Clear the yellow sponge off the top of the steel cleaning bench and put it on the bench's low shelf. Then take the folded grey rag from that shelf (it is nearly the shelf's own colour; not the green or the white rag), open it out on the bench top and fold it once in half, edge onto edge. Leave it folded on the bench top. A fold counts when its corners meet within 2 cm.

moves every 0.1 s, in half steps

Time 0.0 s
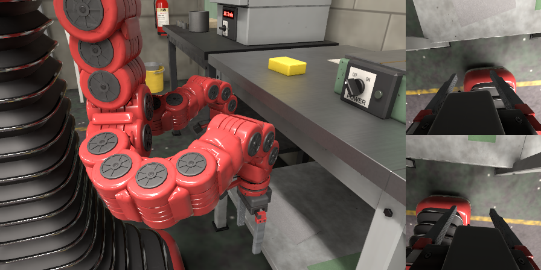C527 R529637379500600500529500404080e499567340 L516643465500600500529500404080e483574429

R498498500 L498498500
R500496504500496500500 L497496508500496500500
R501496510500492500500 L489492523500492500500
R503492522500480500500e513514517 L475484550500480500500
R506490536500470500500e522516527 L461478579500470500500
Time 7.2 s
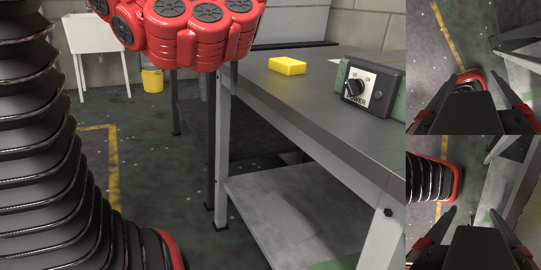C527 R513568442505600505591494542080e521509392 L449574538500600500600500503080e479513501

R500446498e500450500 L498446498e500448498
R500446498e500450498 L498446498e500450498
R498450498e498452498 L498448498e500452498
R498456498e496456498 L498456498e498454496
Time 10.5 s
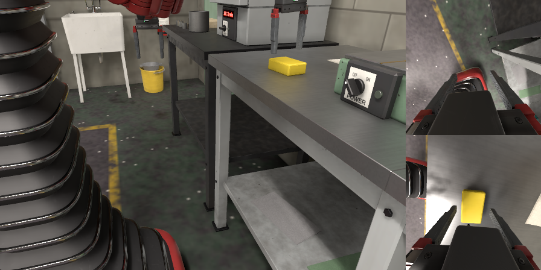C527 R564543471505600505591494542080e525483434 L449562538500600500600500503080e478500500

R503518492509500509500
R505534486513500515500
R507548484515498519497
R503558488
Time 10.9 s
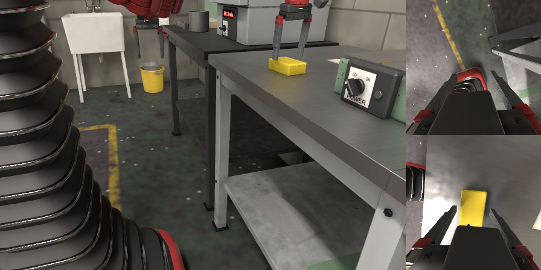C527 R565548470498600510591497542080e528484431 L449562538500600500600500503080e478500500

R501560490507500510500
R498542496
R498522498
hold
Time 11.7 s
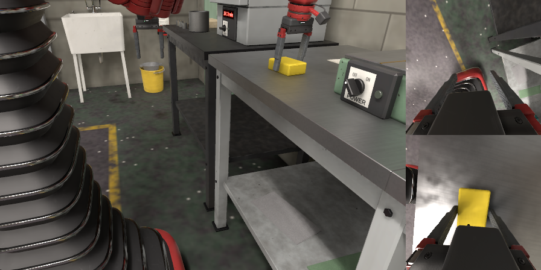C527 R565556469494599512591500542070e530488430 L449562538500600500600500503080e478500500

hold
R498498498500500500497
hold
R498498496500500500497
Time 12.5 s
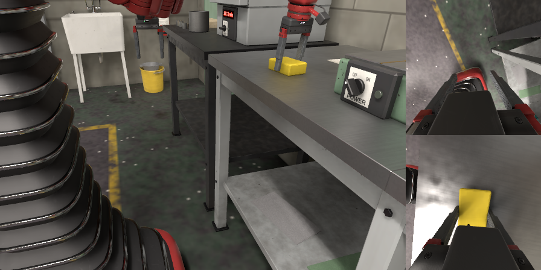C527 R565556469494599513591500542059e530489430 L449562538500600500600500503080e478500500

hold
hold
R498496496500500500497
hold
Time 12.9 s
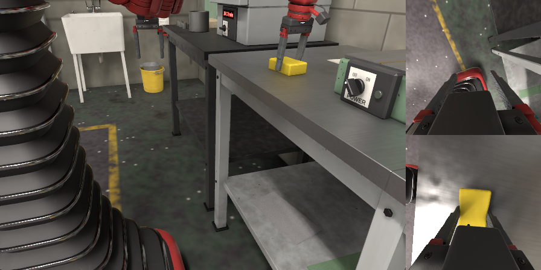C527 R565556469494599512591500542057e530488430 L449562538500600500600500503080e478500500

hold
R498498498
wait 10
R498496496
hold
hold
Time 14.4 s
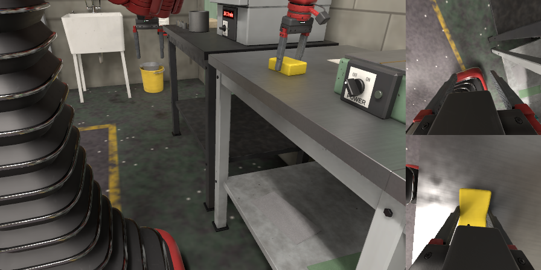C527 R565556469494599512591501542057e530488430 L449562538500600500600500503080e478500500

hold
R492490497
R486480493502502498500
R473470488502508498500
R463464484502516498500e494508444
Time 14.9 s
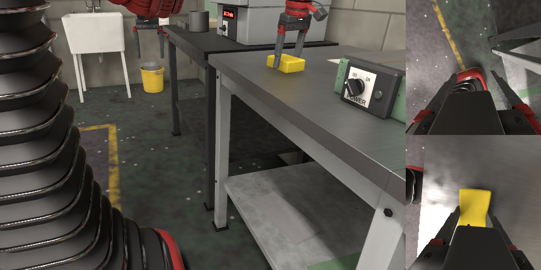C527 R563553468495599513592499540057e529488428 L449562538500600500600500503080e478500500

R457470479502528498500e499516428
R452480475502538498500e503522420
R450492471502546498500e503530418
R448496471504550498500e501528426 Le502494500
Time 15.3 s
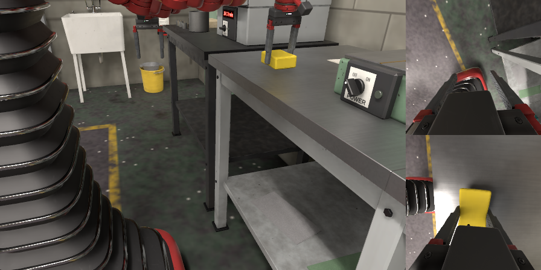C527 R556550464501599514598496521057e529491416 L449562538500600500600500503080e478500500

R450494471506550498500
R450494471506550498500
R452494473504550498500
R450496473504552498500
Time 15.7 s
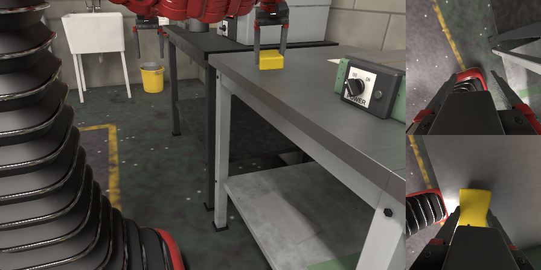C527 R549550461507599516600494497057e528494405 L449562538500600500600500503080e478499500

R450496473504552500500
R450496471504552500500
R450498471502550502500
R448502471502550504500
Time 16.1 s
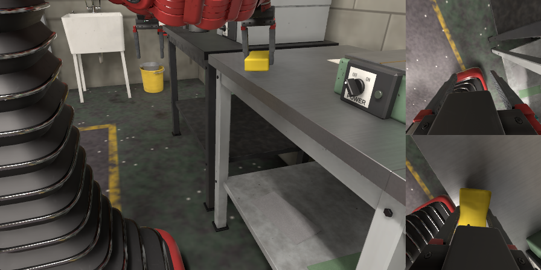C527 R540550456512598514594493467057e526495400 L449562538500600500600500503080e478499500

R448504469500550506500
R446506467501550508500
R444508470501550508500
R442508470501550510500
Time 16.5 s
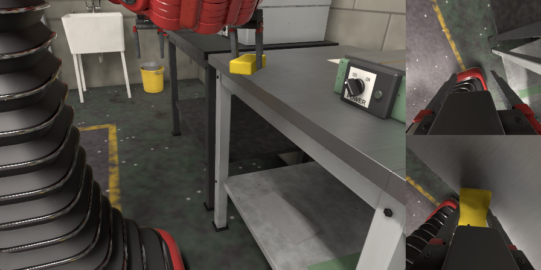C527 R533551452513598512584496445057e523496397 L449562538500600500600500503080e478499500

R442510470499550510500
R444512468499550512500
R442512470499550512500
R440514468499550512500
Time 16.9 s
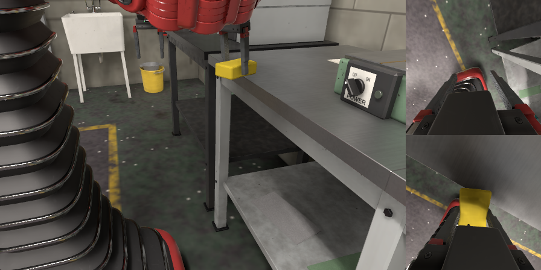C527 R523553447510599508563500422057e522495394 L449562538500600500600500503080e478499500

R440514468499550512500
R442514470499546512500
R452510475501538510500
R465506482501528508500
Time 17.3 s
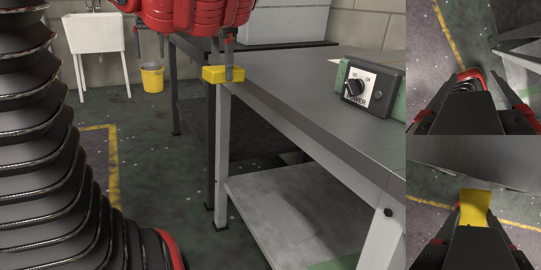C527 R514555442506600506542503409057e520496392 L449562538500600500600500503080e478499500

R479502489500518504500
hold
hold
R498498498
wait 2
R500500498 L498500498
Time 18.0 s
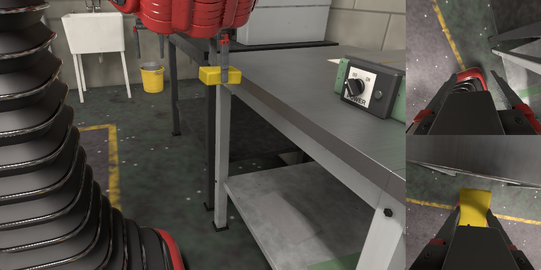C527 R513556442505600505537503407057e520497391 L449562538500600500600500503080e478499500

R498506498e502502500 L498506498e500514498
R498514498e502512500 L498514498e500524498
R498526498e502524500 L500526498e500534498
R500538498e502538500 L500536498e502542498
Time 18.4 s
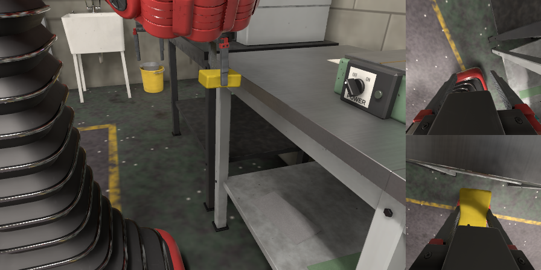C527 R512559442505600506537503407057e520498391 L449565538500600500600500503080e478502500

R500548498e502550500 L500548498e502550498
R500558498e500560500 L498558498e500560498
R500568498e498564498 L498568500e500564496
R500570498e498566498 L498570500e498566496
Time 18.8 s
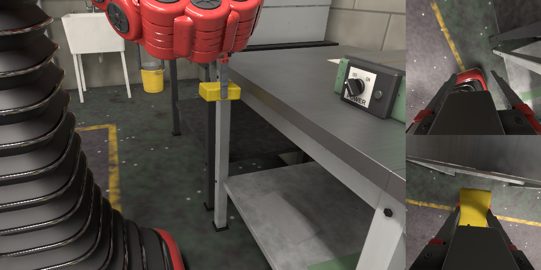C527 R513568442505600506537503407057e520507391 L449575538500600500600500503080e478511500

R500566498e498564498 L498566500e500564496
R498560498e500562500 L500558498e500560498
R498556498e500558500 L500556498e502558498
R498556498e500558500 L500556498e502558498
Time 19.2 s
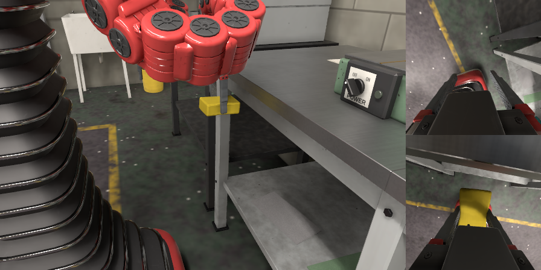C527 R513577442505600506537503407057e519516391 L449584538500600500600500503080e478520500

R500554498e502558500 L498554498e502558498
R500560498e500560500 L498558498e500560498
R500554498e502558500 L498552498e502556500
R498556498e500558500 L500556500e502558498
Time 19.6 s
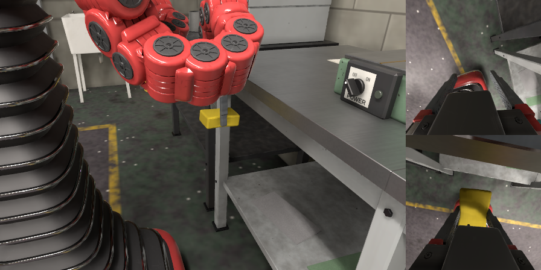C527 R513588442505600505537503407057e519526391 L449594538500600500600500503080e478530500

R498556498e500558500 L500556500e502558498
R498556498e500558500 L500556500e502558498
R500558498e500558500 L498556498e500558498
R498554498e500556500 L498554498e500556498
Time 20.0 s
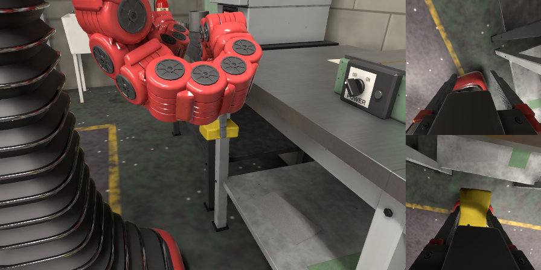C527 R513597442505600505537503407057e519535391 L449603538500600500600500503080e478539500

R500552498e500556500 L498552498e502554498
R498552498e502556500 L500552498e502556498
R500556498e502560500 L500556498e502558498
R498558498e502560500 L500558500e502560498
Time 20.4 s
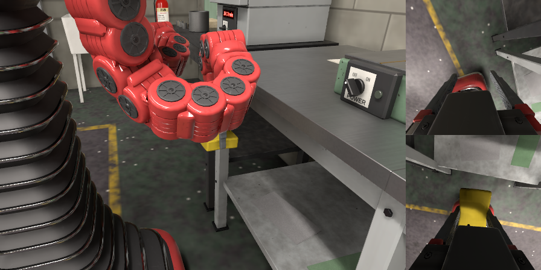C527 R513605441505600506537503407057e519544391 L449611538500600500600500503080e478548500

R500558498e500562502 L498558500e500562500
R498558498e500560500 L498556500e500560500
R500558500e500560500 L498558498e500560498
R500558498e500558500 L500558498e502558498
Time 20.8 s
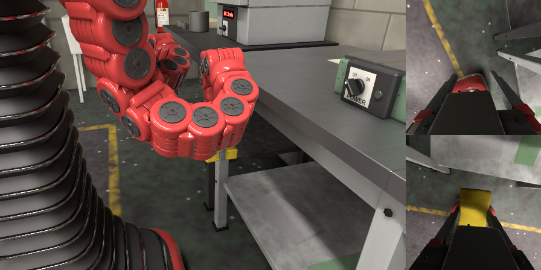C527 R513614441505600505537503407057e519553391 L449621538500600500600500503080e478557500

R500556500e502558502 L500556498e502558498
R498552498e502558502 L500552500e502558500
R498548500e504556504 L498546500e502556502
R498540498e504548502 L498540500e502548502
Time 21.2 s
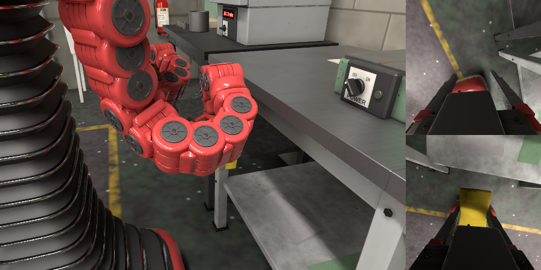C527 R512624442505600505537503407057e520563391 L449630538500600500600500503080e478567500

R500528498e504536502 L498528498e502536500
R500516498 L500518498
hold
hold
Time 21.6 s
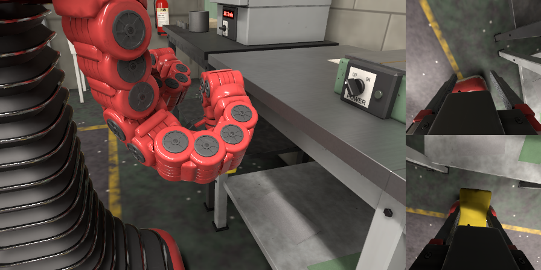C527 R513627441505600505537503407057e520567391 L449633538500600500600500503080e478571500

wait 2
R500500500
R500504500 L498504498
R500512500e500514502 L498512498e500514498
R498522498e500526500 L498522500e502526498
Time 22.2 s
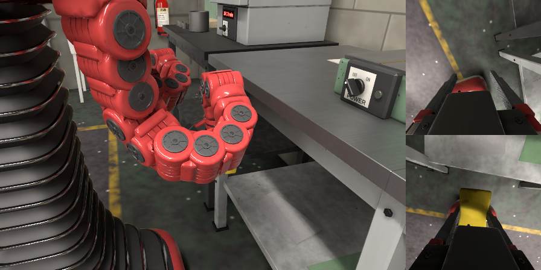C527 R513628442505600506537503407057e520568391 L449634538500600500600500503080e478572500

R500534498e502538500 L500534500e502538500
R500544498e502548500 L500544500e502548500
R500556500e500556500 L500554498e502556498
R498566498e498564500 L498564498e500562496
